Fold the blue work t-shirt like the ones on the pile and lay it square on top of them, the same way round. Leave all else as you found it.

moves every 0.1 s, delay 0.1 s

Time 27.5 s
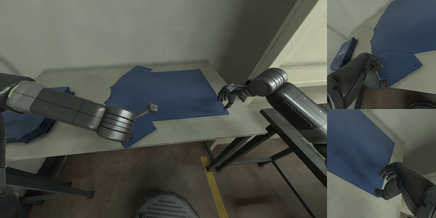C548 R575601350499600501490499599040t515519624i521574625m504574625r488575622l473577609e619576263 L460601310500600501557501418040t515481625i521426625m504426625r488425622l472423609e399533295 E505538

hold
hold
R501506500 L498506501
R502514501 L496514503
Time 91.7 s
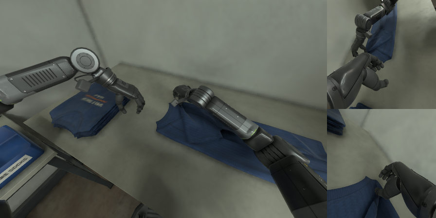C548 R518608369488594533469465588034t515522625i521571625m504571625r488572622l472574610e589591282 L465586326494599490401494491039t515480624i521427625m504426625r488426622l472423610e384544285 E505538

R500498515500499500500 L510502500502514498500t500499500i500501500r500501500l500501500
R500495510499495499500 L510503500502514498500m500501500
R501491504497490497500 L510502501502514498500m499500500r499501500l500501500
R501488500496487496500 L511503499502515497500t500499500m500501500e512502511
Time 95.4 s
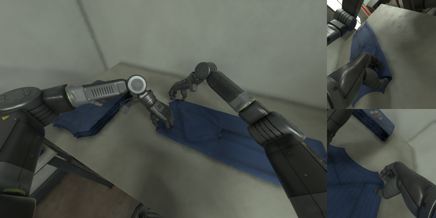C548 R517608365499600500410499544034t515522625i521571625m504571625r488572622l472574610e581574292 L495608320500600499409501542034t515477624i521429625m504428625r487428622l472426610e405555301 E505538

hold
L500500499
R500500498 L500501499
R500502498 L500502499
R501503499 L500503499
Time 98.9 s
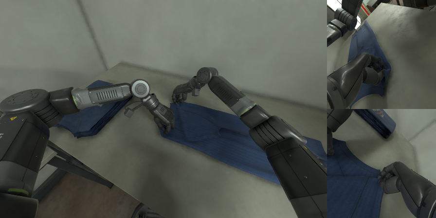C548 R520612364499600500410499544000t517553617i525557624m504556623r488555622l472558610e583577291 L498611319501600499409501542000t517450619i526442625m504445623r487445622l472443610e406557302 E505538

R503503497t504523485m501491496r500498500l500498500 Lt504473482i494522490m501509496r500502500l500502500
Ri495478490m500489496 Li499525489
Rl500498500 Lt506473482
Rt504522485i496477489r500498500 Lr500501500l501501500
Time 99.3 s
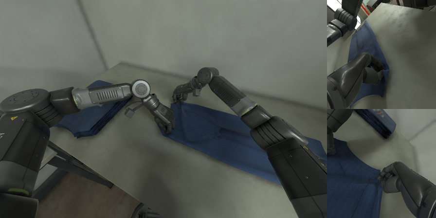C548 R520612363499600500410499544000t516555617i522558625m503557624r488554622l472556610e584577291 L498611319501600499409501542000t515450619i522442625m504445623r487447622l472445610e407557302 E505538

Rt506523485i498476489m502488495l500498500 Lt506472482m500510496r500501500
hold
R501504499t505524484i498475488r500499499 Li497525488m501511495r500501500l500501500
Rm501487494r500498499l500499499 Lt506471481i497526488r500501500
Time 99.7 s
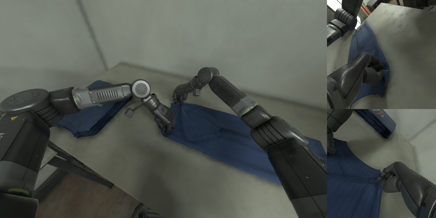C548 R521612364499600500410499544000t516555618i523557625m504557625r488552622l472554610e584577291 L498611319501600499409501542000t515449619i523442625m503445624r487447622l473445610e407557302 E505538

Rt505525483
Rr500499500l500499500 Lr500501500
R501503499 L500502499l500501500
R499497500 L499495499
R497489501 L498487499m500512494
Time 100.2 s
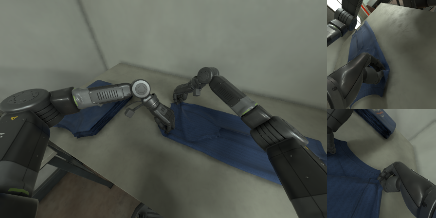C548 R521612364499600500410499544000t516555618i522558626m504557625r488551621l472552609e584577291 L498611319501600499409501542000t515449619i522441626m504445624r487449622l472447610e407557302 E505538

R496481501 L497480499t506471480i498527487
R496475501i497474487 L497477499
R496475500 L497477500m502511495r500501500
R496477501m501486493 L497478500e499488499
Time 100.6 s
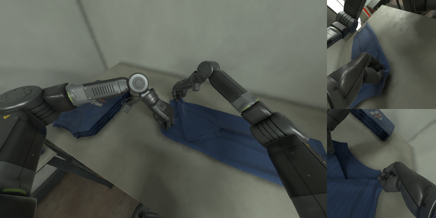C548 R519605364499600500410499544000t516555618i523557626m504557625r488550621l472552609e583574292 L497604318500600500409501542000t514449619i521441626m502445624r487449622l473447610e406554301 E505538

R497477502 L497478501
R496477502i496475488 L497478500
R496477502 L497479500
R496478501 L497478500
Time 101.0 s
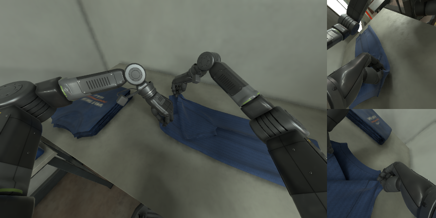C548 R518597365499600500410500544000t515556618i523555625m503557625r488550621l472552609e581569294 L496596319500600499409501542000t514449619i521441626m503445624r487450622l473447610e405550301 E505538

R497478501 L497479500500500501500
R497480501 L497480499
R498485501 L498487499
L499494499
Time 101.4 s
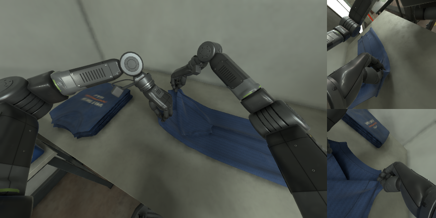C548 R516589366499600500410499544000t514556618i523555625m502557625r488550621l472552609e578565295 L495588319500600500409500542000t514449619i521441626m503445624r487450622l473447610e405547301 E505538

Rr500499500
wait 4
R501499499
hold
hold
hold
R497490500500499501500 L496491501
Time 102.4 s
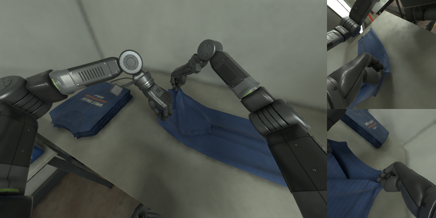C548 R516588366499600500410499544000t514557617i522553625m502558626r488550621l472552609e578564296 L495588319500600499409500542000t514449619i521441626m503445624r487450622l473447610e405546301 E505538

R493482503501499502500 L493482502e496491497
R490476504502500503500 L490475503e497487497
R490477504502500504500 L490476503
R491477504502500504500 L490477504
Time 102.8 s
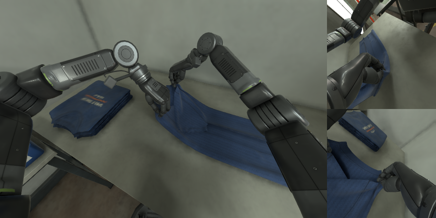C548 R514582368496600501410496543000t514557617i522553625m502558626r488550621l472552609e576561297 L492581320500600499409500542000t514449619i521441626m503445624r487450622l473447610e404543300 E505538

R491477504502500504500 L490477504
R491477504502500504500 L490476504
R492476503502500504500 L490476503
R492475503502500504500 L491476503
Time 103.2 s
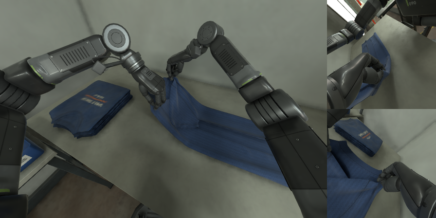C548 R510573370491600503410490543000t514557617i522553625m502558626r488550621l472552609e573557298 L488572322500600499409500542000t514449619i521441626m503445624r487450622l473447610e402540299 E505538

R492475502502500503500 L492476502500500500500e499489497
R493475503502500503500 L492476502
R494475502502500503500 L492475502
R495475502502500504500 L493475502
